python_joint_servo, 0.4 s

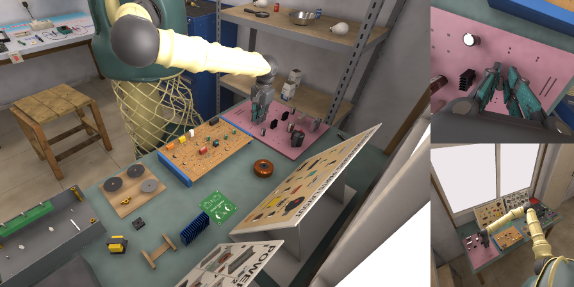R joints 113 62 51 117 91 68 -5, 634 -341 32, 0 0 -100, -84 55 0, 17. Torso joints 579. Base. Camera 644 -1177 629, -18 71 -68, 97 24 0
arm.servo_j([1.970, 1.086, 0.887, 2.050, 1.587, 1.194, -0.095])
arm.gripper.move(0.017)
torso.move(0.579)
base.move(0.000, 0.000, 0.000)

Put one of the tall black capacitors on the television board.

arm.servo_j([2.005, 1.092, 0.897, 2.056, 1.617, 1.226, -0.104])
arm.gripper.move(0.011)
